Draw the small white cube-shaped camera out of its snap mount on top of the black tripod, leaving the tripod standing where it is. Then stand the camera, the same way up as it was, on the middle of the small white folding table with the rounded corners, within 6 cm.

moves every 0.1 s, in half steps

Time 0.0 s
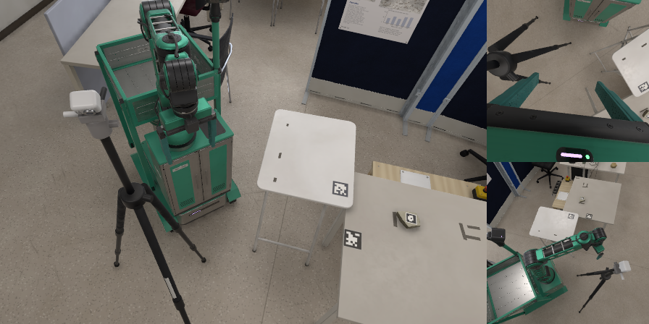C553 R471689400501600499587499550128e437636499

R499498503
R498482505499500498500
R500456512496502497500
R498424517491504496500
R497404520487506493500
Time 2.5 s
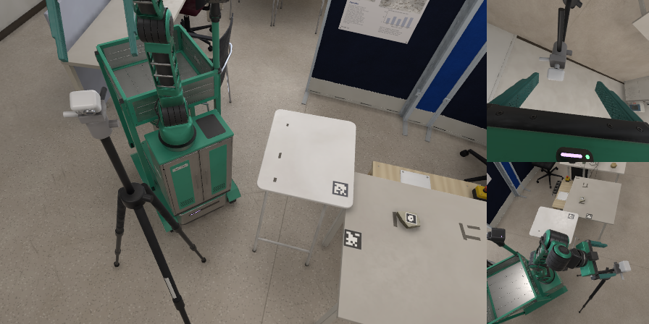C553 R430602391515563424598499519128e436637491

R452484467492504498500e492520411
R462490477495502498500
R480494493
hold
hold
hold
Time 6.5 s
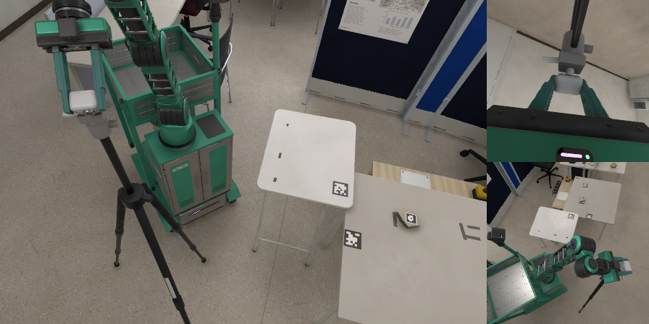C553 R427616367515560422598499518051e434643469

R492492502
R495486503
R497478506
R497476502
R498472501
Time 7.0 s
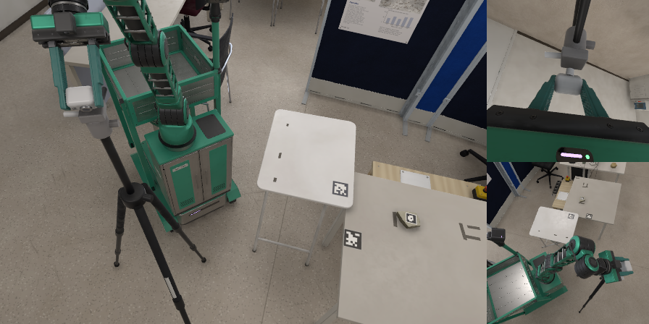C553 R427613367515561422598499518051e434643469

R499468503
R499470503e504508479
hold
hold
R498498501
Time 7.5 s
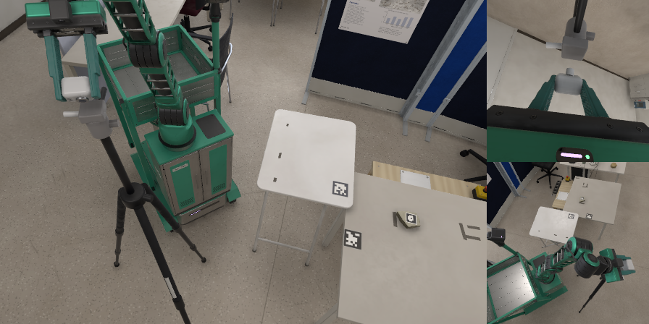C553 R427608367515560422598499518051e433643468

hold
hold
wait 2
R525502500
R559508495
R590512493
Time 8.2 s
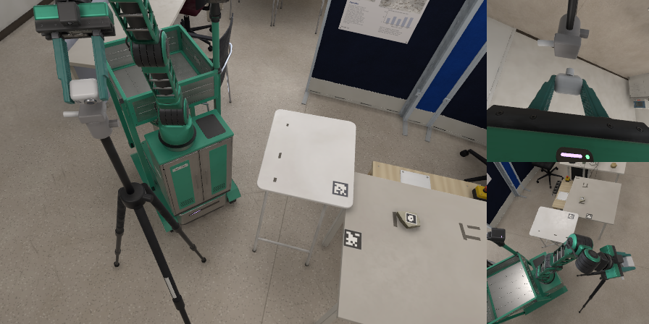C553 R433609365515560422598499518051e436643470

R597514494
R610518496500498500500
R612520495e561510491
R612522500500498500500
R615528500500496500500
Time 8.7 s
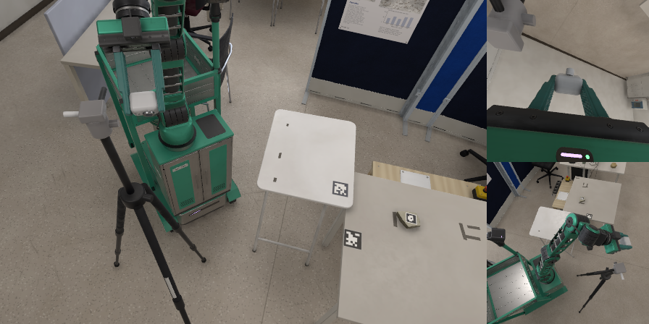C553 R462614363515561422598499519051e449641476

R610526505
R610528505500496500500e563520477
R610532508502496499500
R609534511502494499500e549516485
R604538518e524506498
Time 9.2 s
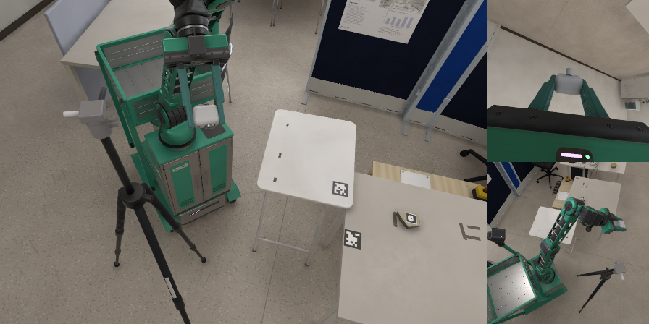C553 R491622364518561423598499522051e459643478

R601540526499494498500e505500504
R599540530499494498500e492496507
R597542531500494500500e492496511
R599548534500492500500
R598552537500490500500e503500501
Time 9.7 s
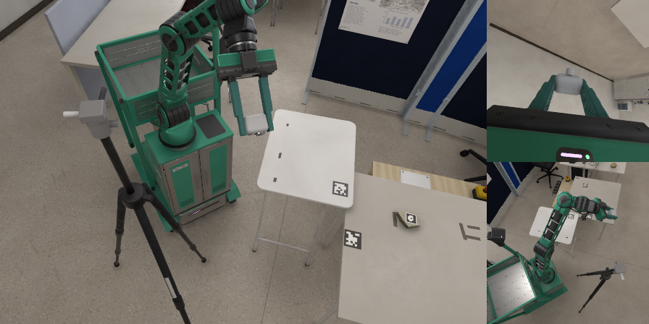C553 R518634371521561423596500526051e455640486

R593552540502490499500
R593550549502490499500
R586552553501490497500
R584556561502490499500
R577560560502490499500
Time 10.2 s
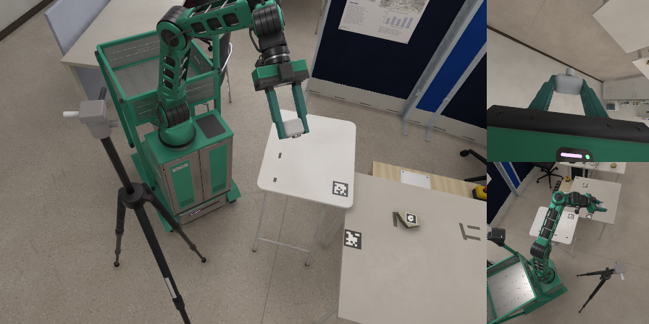C553 R542648383527561426594499534051e453638491

R575568561500488500500
R572568563500486500500
R574568567502486499500
R570570569503486501500
R559570570503484501500
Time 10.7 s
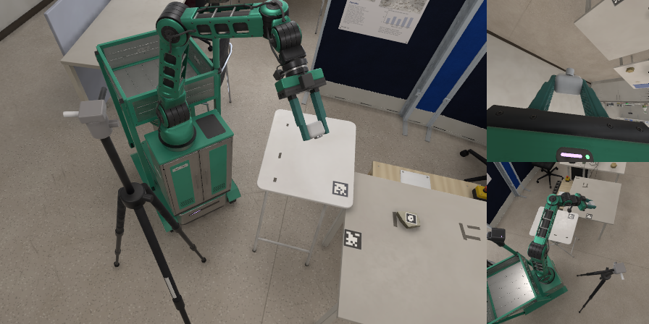C553 R561667399535561429590499544051e452638495

R556574576502484499500
R553572578502484499500
R548568579501482502500
R546570579501480502500
R541570578502480499500
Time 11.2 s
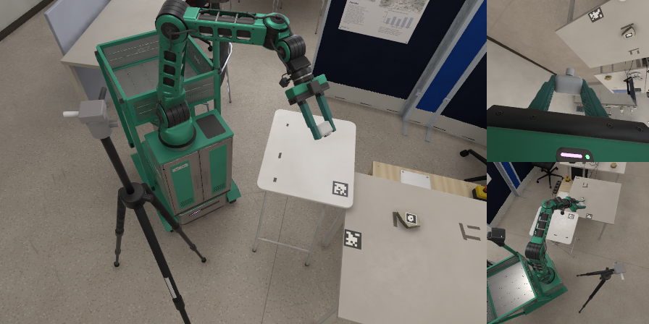C553 R575686419545562435582500557051e450637499

R537576580503480501500
R538576582503480501500
R542576584503480501500e529510461
R541578582502478499500
R536580581500478500500
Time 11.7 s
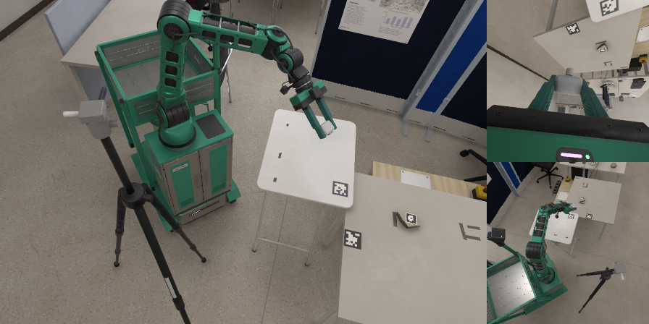C553 R586707440555563445571499571051e452637498

R531580586501476502500
R528576583501478502500
R525574582503476501500
R524574585503476501500
R517576584501476502500
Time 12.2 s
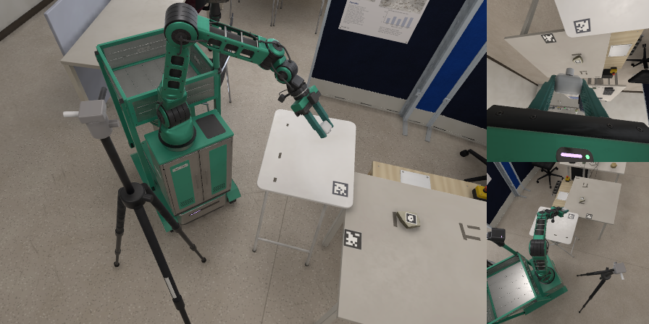C553 R594728461565564459555499584051e457639494

R514580586501476502500e552522449
R512580583501478502500
R511580578501478502500
R511582581501478502500
R509586578500478500500
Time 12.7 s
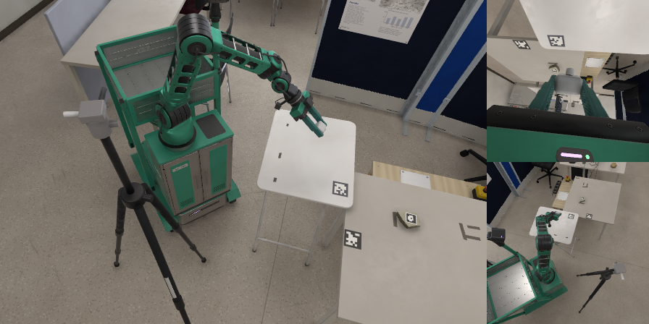C553 R598750483571565473536499593051e469643487

R509588578500480500500
R508588576501480502500
R510586568501484502500e587556452
R508582555501486502500
R505570543500490500500
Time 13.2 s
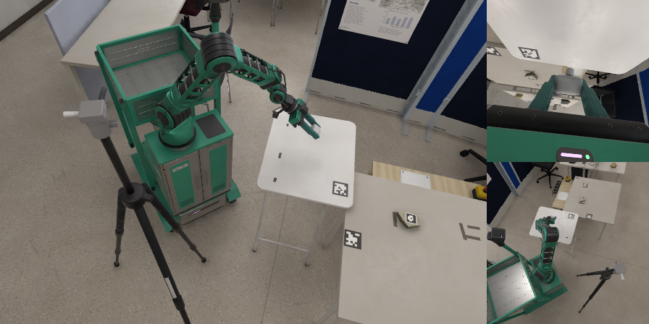C553 R600773500574566485521499598051e488654480

R503556530500492500500
R500532516
R498510505
hold
hold
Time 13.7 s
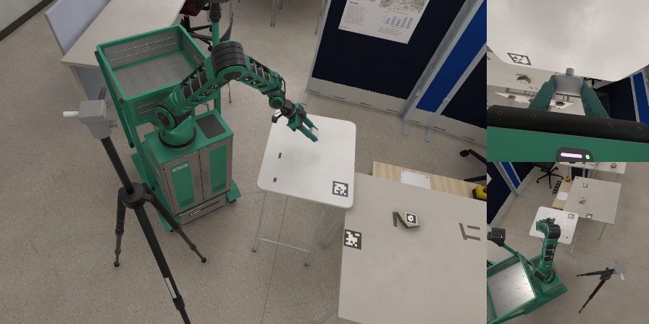C553 R601781504574566487518499598051e495658479

hold
hold
R501498502
hold
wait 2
R502520499
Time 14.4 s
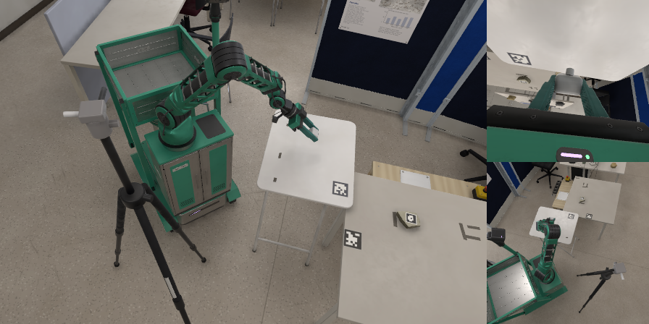C553 R601781504574566487518499598051e495658479

R503542496
R504562495
R503568496
R503566498e554564461
R502556499
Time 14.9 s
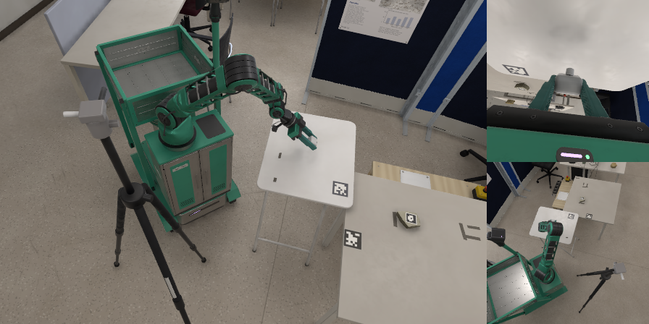C553 R602796503574565487518499598051e506669475

R500548500
R498540501
R497528502
R497520502
R498514501
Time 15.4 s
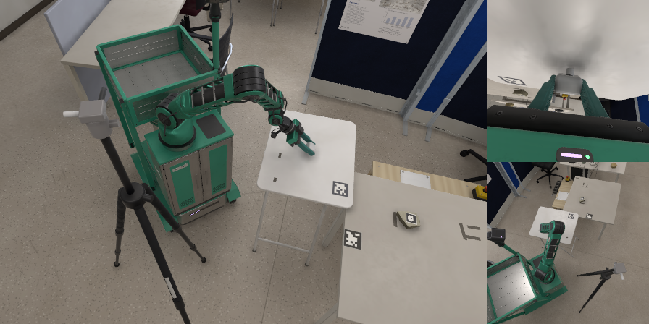C553 R602806502574565487518499598051e513676473

R500510500
R499506503
hold
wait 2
R499498503500500500535
hold
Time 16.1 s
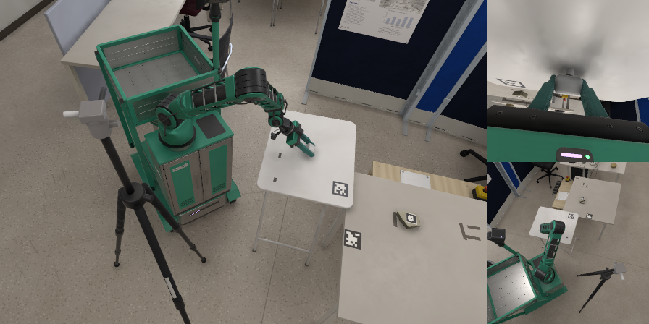C553 R603808502574566487518499598051e514677473

hold
hold
hold
hold
R490488503500500500540
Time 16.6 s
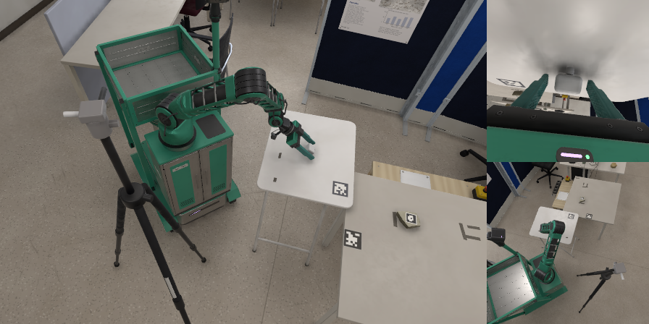C553 R603807502574566487518499598100e514677473

R475468505500500500540
R458444507500500500512
R448424508
R445416512e426434502
R447418516
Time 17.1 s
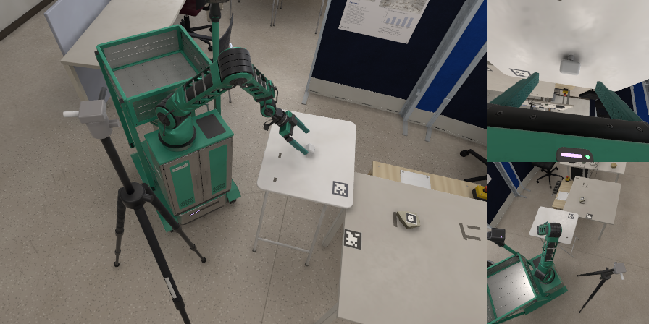C553 R591791504575565487518499598128e500663477

R455430514
R465442510
R477462508
R491482505
hold
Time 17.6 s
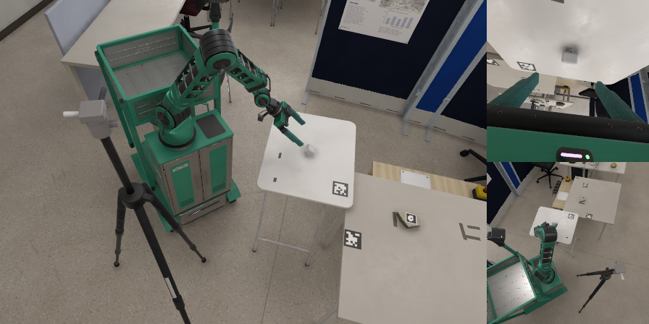C553 R585780505575565487518499598128e485651483

R499500503
hold
hold
hold
hold
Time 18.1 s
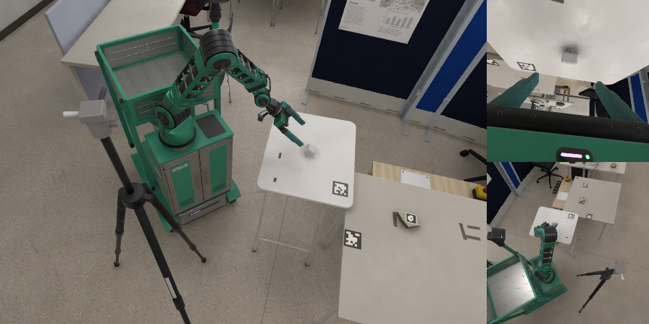C553 R585780505574566487518499598128e485651483

hold
hold
hold
hold
hold
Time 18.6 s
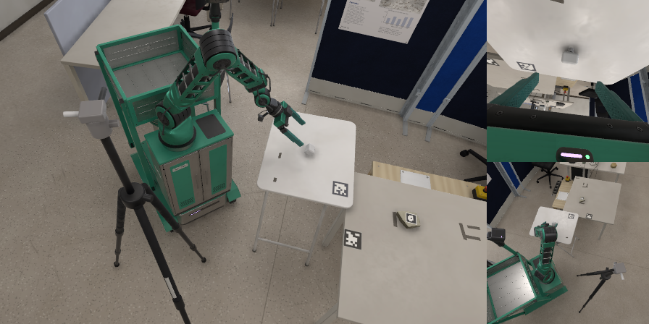C553 R585780505574566487518499598128e485651483

done
